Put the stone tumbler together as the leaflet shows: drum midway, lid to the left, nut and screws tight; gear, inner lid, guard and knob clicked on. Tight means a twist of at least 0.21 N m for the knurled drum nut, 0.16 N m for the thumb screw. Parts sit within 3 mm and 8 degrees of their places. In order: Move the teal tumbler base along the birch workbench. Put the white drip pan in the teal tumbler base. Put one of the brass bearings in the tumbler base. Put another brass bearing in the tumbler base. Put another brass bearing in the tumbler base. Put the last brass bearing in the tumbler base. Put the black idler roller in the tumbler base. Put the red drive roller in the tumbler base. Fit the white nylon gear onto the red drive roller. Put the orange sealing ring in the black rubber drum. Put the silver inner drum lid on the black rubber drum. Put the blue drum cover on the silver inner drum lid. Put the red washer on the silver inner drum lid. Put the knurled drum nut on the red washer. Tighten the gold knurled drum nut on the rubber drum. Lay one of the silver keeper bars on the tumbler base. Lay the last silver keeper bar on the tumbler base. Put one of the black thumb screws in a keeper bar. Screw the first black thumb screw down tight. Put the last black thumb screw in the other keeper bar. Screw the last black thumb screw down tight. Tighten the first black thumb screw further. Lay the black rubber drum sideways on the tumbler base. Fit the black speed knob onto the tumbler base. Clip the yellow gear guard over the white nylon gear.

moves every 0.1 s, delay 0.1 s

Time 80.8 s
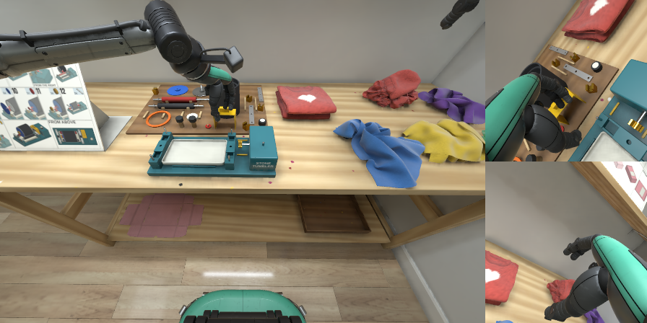C550 R580506342509587549514450586086t515496625i524597626m506597626r490540566l479539559e617538259 L488564351500600503454503411040t515481625i524425626m506426625r490460566l479461560e403518280 E500534

L533513529501519498500t500497500i500504500m500504500
L530517525501516499500t499500500m501500500
L522519518501512499500t500496499i500505499m500504499r500500499l500500499
L512518509t500498500i500501500m500501500r500500499l501500500
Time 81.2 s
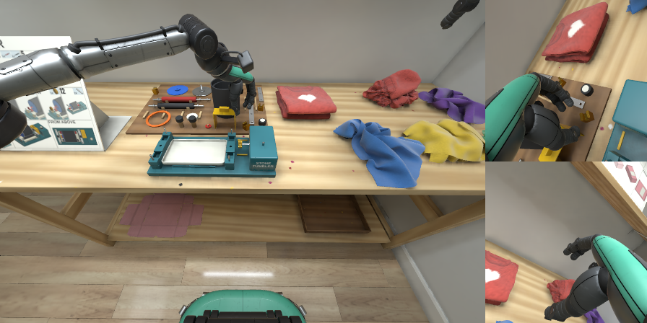C550 R580506342509587549514450586086t515496625i524597626m506597626r490540566l479539559e617538259 L501570362502600503433503425031t515477625i524431626m506431625r490460566l479461560e416523288 E500534

L502514503t500495499i500502499m500502499l500500499e502505501
L499507500500500500500t500501500i500499500m500499500r500500501l500500501
Lt500501500i500499500l500500501
Lm500499501
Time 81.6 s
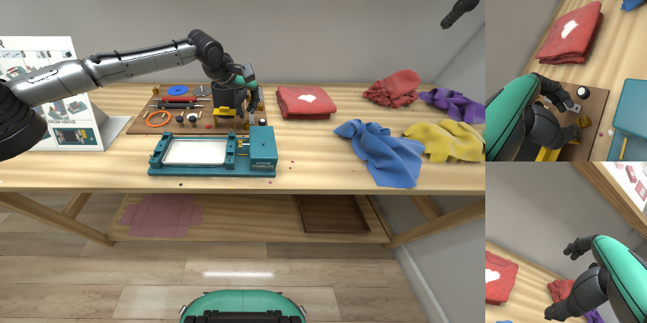C550 R580506342509587549514450586086t515496625i524597626m506597626r490540566l479539559e617538259 L503574364503600503431504428026t515474624i524433625m506432625r490460566l478461560e420526290 E500534

hold
Ll500500499
hold
L500502500500502500500
L500505501500505500500
L500511501500507499500
